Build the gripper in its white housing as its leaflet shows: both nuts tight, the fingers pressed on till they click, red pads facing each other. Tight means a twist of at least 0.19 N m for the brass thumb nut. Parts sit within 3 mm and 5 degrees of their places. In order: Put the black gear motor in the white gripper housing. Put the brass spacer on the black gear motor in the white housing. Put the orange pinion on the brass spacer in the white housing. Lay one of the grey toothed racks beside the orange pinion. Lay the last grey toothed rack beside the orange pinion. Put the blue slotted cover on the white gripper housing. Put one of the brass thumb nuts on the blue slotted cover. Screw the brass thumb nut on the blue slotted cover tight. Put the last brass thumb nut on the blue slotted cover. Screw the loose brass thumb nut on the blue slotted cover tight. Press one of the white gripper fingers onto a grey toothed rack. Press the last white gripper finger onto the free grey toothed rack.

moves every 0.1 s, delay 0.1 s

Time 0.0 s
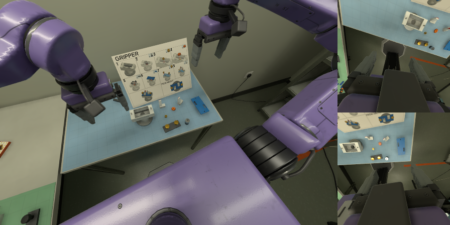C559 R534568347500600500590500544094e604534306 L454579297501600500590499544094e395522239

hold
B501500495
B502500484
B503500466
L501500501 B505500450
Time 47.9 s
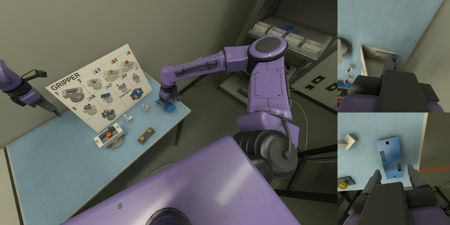C559 R499645351500600500566500575076e574556336 L367614320499600501414498551010e378550238

L551491449499465499500
L555493453499464499500
L559493456499463499500
L564493464499463499500
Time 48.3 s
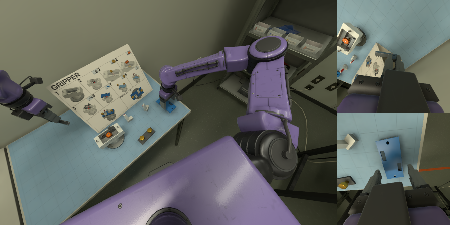C559 R499645351500600500566500575076e574556336 L385611305499600501401499514010e374550222

L568494471499464499500
L571495479499465499500
L571498484500465499500
L570506487500464499500
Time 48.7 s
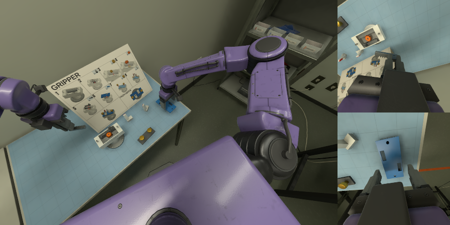C559 R499645351500600500566500575076e574556336 L407610298499600500403499474010e374549220

L565518488500464499500
L552536489500467499500
L537550492500472499500e500520524
L520552495500481499500
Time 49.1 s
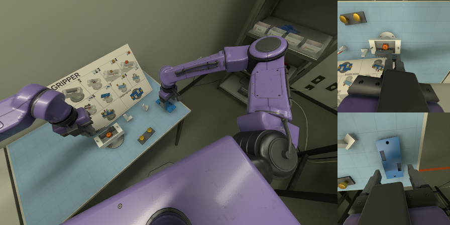C559 R499645351500600500566500575076e574556336 L424618294498600500420499440010e374551227

L510544498500488499500
L503527499
hold
hold
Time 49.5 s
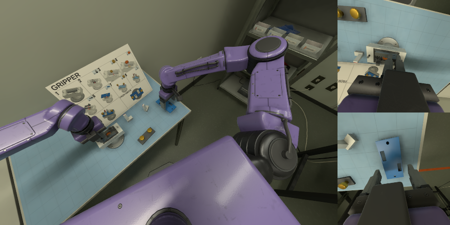C559 R499645351500600500566500575076e574556336 L427630294499600500426499432010e374556230

hold
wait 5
L501500501
L501500502
L501503502
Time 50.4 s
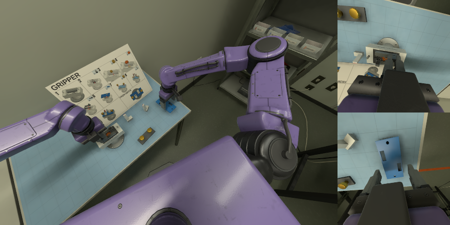C559 R499645351500600500566500575076e574556336 L427630294499600500426499432010e374556230

L501505501
L501507500
L500508499
hold
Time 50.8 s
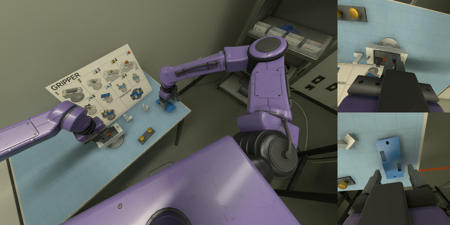C559 R499645351500600500566500575076e574556336 L427632294499600500426499432010e374557231

hold
L500501500
hold
hold
hold
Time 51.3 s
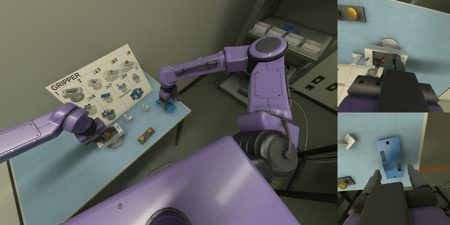C559 R499645351500600500566500575076e574556336 L427633294499600500426499432010e374557231

hold
L500502500
L500504500
L500504500
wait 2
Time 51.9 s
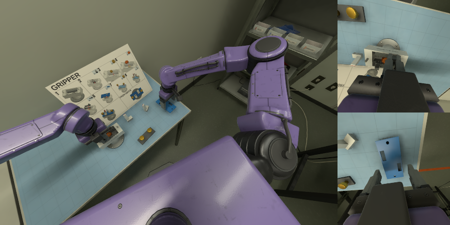C559 R499645351500600500566500575076e574556336 L427634294499600500426499432010e374558232

L500500500500500500514
L500500500500500500513
hold
hold
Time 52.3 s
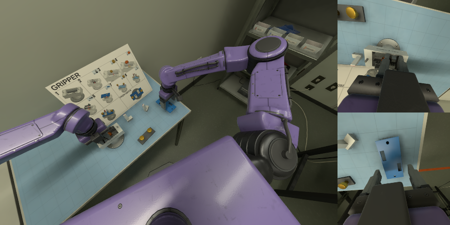C559 R499645351500600500566500575076e574556336 L427634294499600500426499432023e374558232

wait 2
R499507499 L500490500
R498514499 L498478499
R499519498 L491466496
R499518498 L480461491
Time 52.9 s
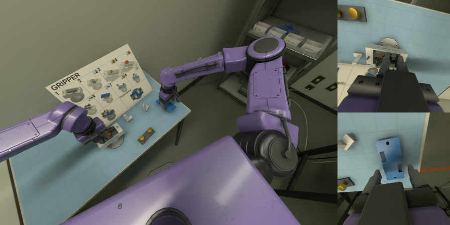C559 R499648351500600500566500575076e573557336 L426629294499600500426500432023e374556230

R500512499 L465464483
L452471475
L442479470
R500500499500500500460 L439485469
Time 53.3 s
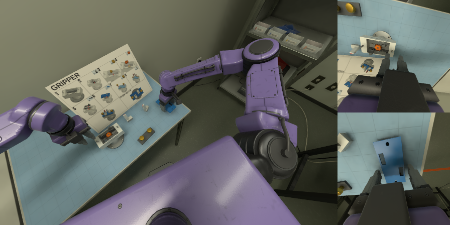C559 R499651351500600500566500575076e572558337 L413618288500600501426500432023e372555213

R500500500500500500460 L444493473
R500500500500500500460 L454501478
R500500500500500500490 L470512486
R500500500500500500490 L484519492
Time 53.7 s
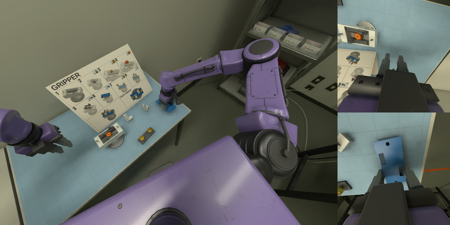C559 R499651351500600500566500575058e572558337 L397617280500600501426500432023e372561198

R500500500500500500490 L494518496
L498511499
hold
L500501500
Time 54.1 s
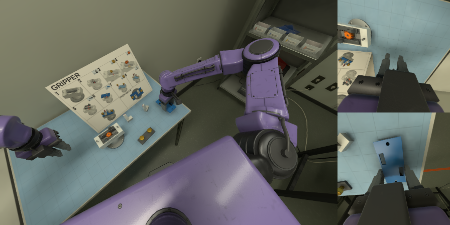C559 R499651351500600500566500575058e572558337 L396622279500600500426500432023e372563197

hold
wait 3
R500490500500498500500
R498477498500495500500e506492497
R489461493500488500500e502486497
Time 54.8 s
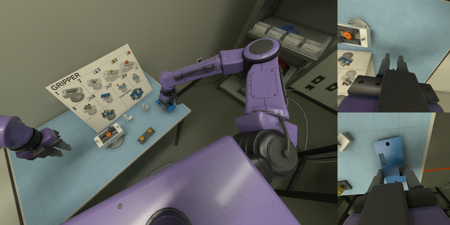C559 R499649351500600500565500576058e573557336 L396622279499600500426499432023e372563197

R479452485500481500500e494483498
R465456475500474500500e479482501
R454465467500470500500e466486504
R447476461500468500500
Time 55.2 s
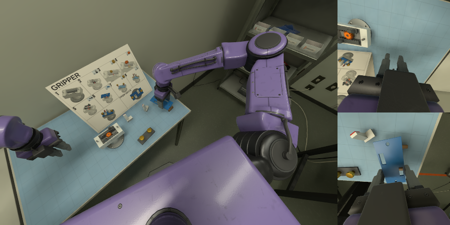C559 R490635344500600500544500590058e568552336 L395622279499600500426499432023e372563197

R444483459500468500500
R443486459499468500500e447496502
R442487459500468500500e446500500
R441486460500468501500
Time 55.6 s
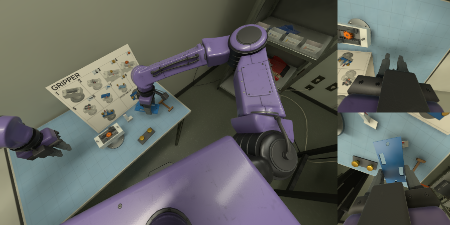C559 R472630331501600500509500600058e551550337 L395622279499600500426499432023e372563197

R440486459500468501500
R441486459500468501500e443503489
R442486457500468501500e444506486
R443485458500468501500e446508483
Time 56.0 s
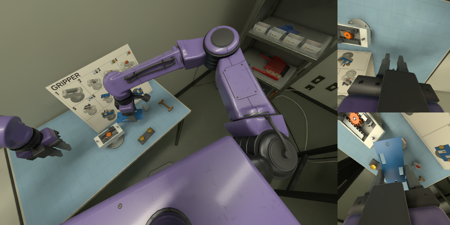C559 R453625318501600500473500596058e532550334 L396622279499600500426499432023e372563197

R444485460500468501500e446508479
R449494464500470501500e451511478
R457505469500473501500e458517480
R471517480500480501500
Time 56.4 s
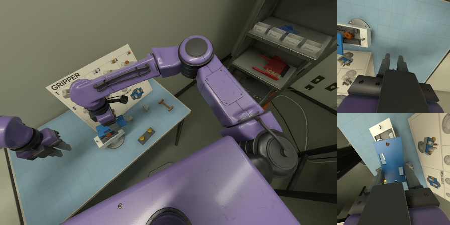C559 R437623306501600500441501581058e515554327 L396622279499600500426499432023e373563197

R484523490500486501500
R494519498
hold
hold
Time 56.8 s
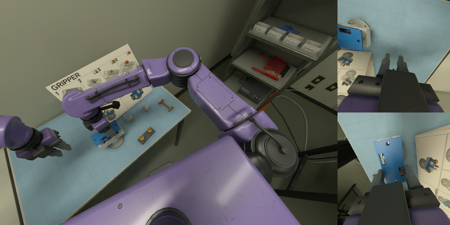C559 R433629303500600500432500573058e511559325 L396622279499600500426499432023e372563197

hold
hold
hold
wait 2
R500500500
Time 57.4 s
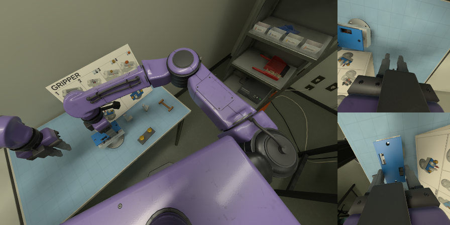C559 R433629303500600500432500573058e511559325 L396622279499600500426499432023e372563197

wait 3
R500500499
R499503499
R499506499
R500508500
R500508500
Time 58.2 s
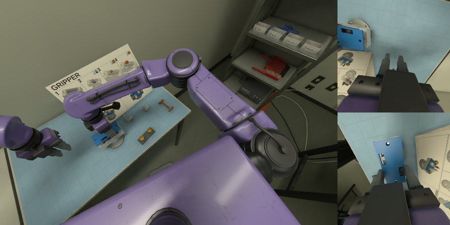C559 R432630303500600500432500573058e511560325 L396622279499600500426499432023e372563197

R500506500
hold
hold
hold
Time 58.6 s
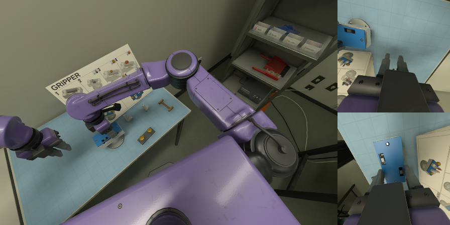C559 R432632303500600500432500573058e510560325 L396622279499600500426499432023e372563197

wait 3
R500502500
R500505500
R500507500
R500507500
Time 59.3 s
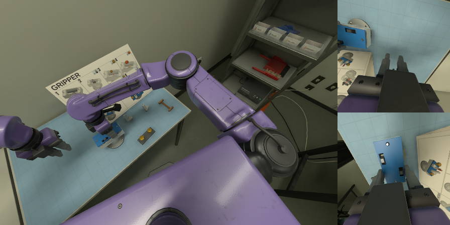C559 R432634303500600500432500573058e510561325 L396622279499600500426499432023e372563197

R500505500
hold
hold
R501500499500500500515
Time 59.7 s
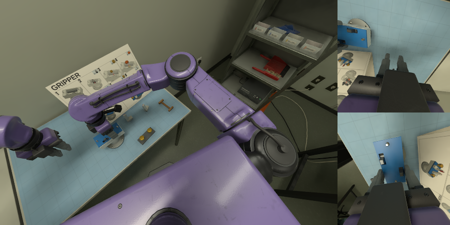C559 R432635303500600500432500573058e510561325 L396622279499600500426499432023e372563197

R500500499500500500514
Re501504501
R500500500
hold
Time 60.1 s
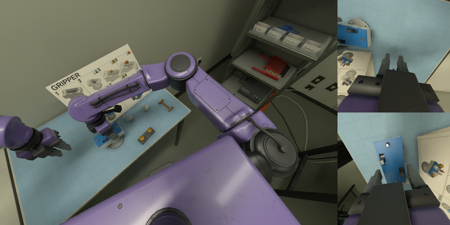C559 R432635303500600500432500573072e510562325 L396622279499600500426499432023e372563197

hold
hold
R500490500500501500500 L511501503500496500516
R502481502500504500462 L524502507500493500500
R507473510500510500500 L543505512500487500500
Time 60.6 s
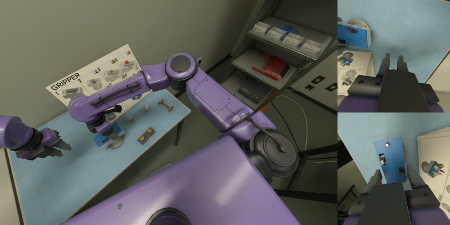C559 R432634303500600500432500574072e510561325 L397622279499600500428500431040e372562199

R516473520500516500500 L557507516500483500500
R527482532499523500500e529484515 L567510519500480500500e499485557
R535491544500527500500e538488520 L571510521500479500500e503489564
R540499551499530500500e543493521 L571511522500479499500
